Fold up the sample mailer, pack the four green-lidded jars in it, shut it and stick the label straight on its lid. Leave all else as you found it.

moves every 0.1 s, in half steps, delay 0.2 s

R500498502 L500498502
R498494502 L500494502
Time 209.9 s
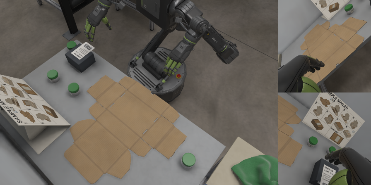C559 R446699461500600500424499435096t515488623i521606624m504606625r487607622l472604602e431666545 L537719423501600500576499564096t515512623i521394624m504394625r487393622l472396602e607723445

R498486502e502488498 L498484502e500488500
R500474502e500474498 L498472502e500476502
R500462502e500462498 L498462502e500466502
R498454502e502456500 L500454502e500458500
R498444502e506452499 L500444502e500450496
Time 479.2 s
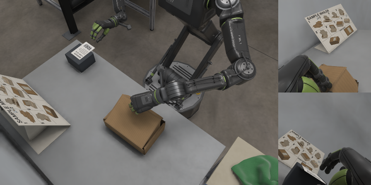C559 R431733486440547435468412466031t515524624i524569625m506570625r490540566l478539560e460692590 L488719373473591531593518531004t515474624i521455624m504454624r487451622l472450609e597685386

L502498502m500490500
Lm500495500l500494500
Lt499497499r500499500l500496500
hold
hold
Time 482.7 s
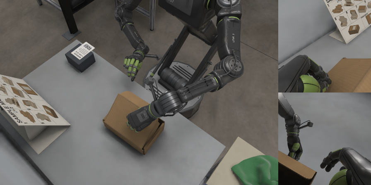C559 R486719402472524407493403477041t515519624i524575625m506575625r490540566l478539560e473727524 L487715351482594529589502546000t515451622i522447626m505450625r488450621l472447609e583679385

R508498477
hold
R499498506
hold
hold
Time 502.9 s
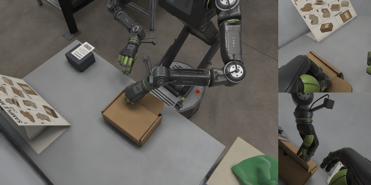C559 R479726420476569432478428435042t515518625i524575625m506576625r490540566l478539560e460719538 L482730392482594529590504543000t513446620i521452624m503449625r488451621l473451609e590688387

R475494468517508470500 L511442487499474494500t502507502i500499500m501500499r500498500l500495500
R472494467517508470500t500496500i500504500m500504500e479468454 L510446485497468492500t502513504i500495501m501497500r500494500l500494500
R474494466517508468500 L508448485497466492500t502520504i500489501m500492500r500491500l499492500
R475496468517508468500t500496500i500504500m500504500 L509452487497468492500t502518505i500491502m501494501l500494500
R475494468517508470500 L507464491497480494500t502529505i501479502m500483501r500489500l500489500
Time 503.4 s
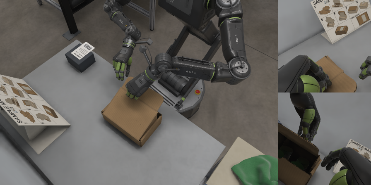C559 R473725412493582443455447428052t515513625i524580625m506581625r490540566l478539560e456712526 L485714387481595523576500565000t513446619i521451624m503448624r488445621l473443609e590681385

R474494466515508470500t500496500i500504500m500504500 L506478495500492498500t502522506i500488503m500492502r500496501l500496500
R474494466515508470500 L506486495t501533506i501478503m500482502r500489500l500488500
R474494466517508468500t500496500i500504500m500504500 L506488495t501512502i499493500m501497500r500497500l500497500
R475496468517508468500e495464456 L504490498t500516501i499486500m501486500r500489500l500487500
R473496469515506470500t500496500i500504500m500504500 L504494500t500522500i499478500m501482500r500483501l499479499
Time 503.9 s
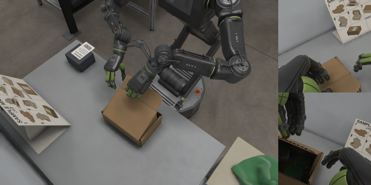C559 R466725402516589457438475426062t515508625i524585625m506586625r490540566l478539560e455705514 L487709385481596521570498572027t515474624i522433625m503432625r488432621l472430609e589678384

R473496469515506470500 Lt500532500i500468500m500472501r500472501l498472495
R476498466515508470500t501497500 L500496502t500533496i500464494m500466497r500465497l500470488
R492520461512506479500i500501500 Lt499526493i500472491m500471494r500473495l501479489
R506540457505504489500 Lt498518492r500483495l502488492
R509532473502502498500 Lt500510494i500493496m500490495r500488495l500493494
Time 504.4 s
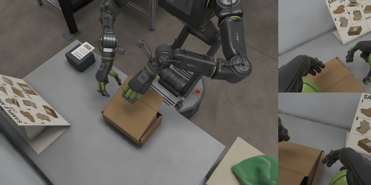C559 R461727392538587468431504428070t515504625i524589625m506590625r490540566l478539560e458697502 L487708384481596521570498572096t515514622i521390621m504392623r488393620l471392600e589678384

R503510494 Lt501505497
Ll500496497
Lr500499499l500496497
hold
hold
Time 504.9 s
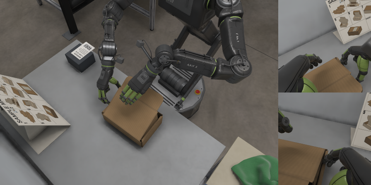C559 R463731388538587469430505429071t515504625i524590625m506590625r490540566l478539560e461698498 L487708384481596521570498571096t515523616i521383617m504382618r488382615l472387596e589678384

hold
L500498502
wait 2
R502500502 L513498505491502513500t500498502i500505503m500505503r500505503l500505504
R502502500 L527496505485502526500t500491505i500510506m500510506r500510506l500509507
R504504500500498500500 L535494508483502530500t500494503i500502501m500501500r500505503l500505504
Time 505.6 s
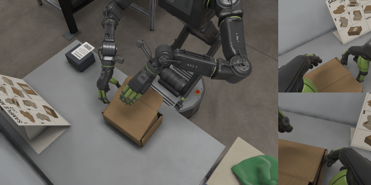C559 R462731388538587469430505429071t515504625i524590625m506590625r490540566l478539560e461698498 L488708384478596518570503571096t515523617i521384618m504383619r488383615l472386595e592679384

R504502500 L533494509483502530500t500486504i500506502m500502500r500503502l500503502
R502504500 L529496509483502530500t500497502i500504503m500504503r500504502l500506504
R500504500498498500500 L529496509483502530500t500496503i500509505m500510505r500510502l500507504
R500510502 L531496507483502530500t500495502i500509503m500511503r500512502
R498516504 L533498505483504530500t500490502i500511502m500512501r500513501l500507503
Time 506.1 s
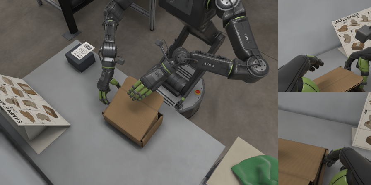C559 R463732387538587468431504428071t515504625i524589625m506590625r490540566l478539560e461699497 L496707385451587504566534567096t515513622i521393624m504392624r488394621l472397603e612683388

R499520506t499500500i500501500 L534500500483506530500t500491501i500512500m500512500r500506500l500504502e565500523
R497526506 L538502496481508528500t500494500i500509500m500512500r500509500l500502501
R497530506t497501499i499502500 L540504494481510528500t500488500i500510500m500512500r500510500l500501501
R497536508 L538504494483512528500t500488500i500509500m500509500r500510500l500510504
Rt495502500i497503500 L534504496485510526500t500488500i500511500m500510500r500511500l500501501
